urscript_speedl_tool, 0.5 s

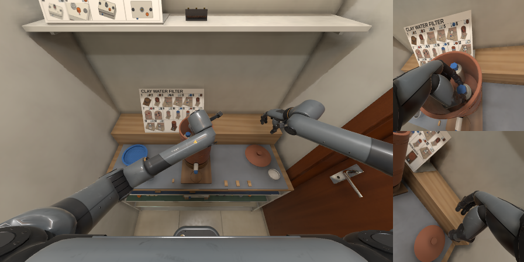R 375 509 458, 10 99 5, -27 -2 96, 52, tips 17 12 124, 27 81 125, 6 81 124, -13 41 66. L 34 541 436, 33 94 2, 52 -17 -84, 10, tips 16 -26 123, 25 -61 124, 6 -44 72, -13 -40 64. Base. Head 0 50. Camera 876, 0 77 64, 100 0 0

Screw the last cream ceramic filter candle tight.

speedl(in_tool([0.000, 0.000, 0.000, 0.00, 0.00, 0.00]), a=5) # right
rq_move(116) # right
set_thumb([0.000, 0.000, 0.000]) # right
set_index([0.000, 0.000, 0.000]) # right
set_middle([0.000, 0.000, 0.000]) # right
set_ring([0.000, 0.000, 0.000]) # right
speedl(in_tool([0.003, -0.002, -0.001, -0.10, -0.06, 0.33]), a=5) # left
rq_move(255) # left
set_thumb([0.000, 0.000, 0.000]) # left
set_index([0.000, 0.000, 0.000]) # left
set_middle([0.000, 0.000, -0.009]) # left
set_ring([0.000, 0.000, -0.008]) # left
set_base([0.000, 0.000, 0.000])
set_head([0.00, 0.00])
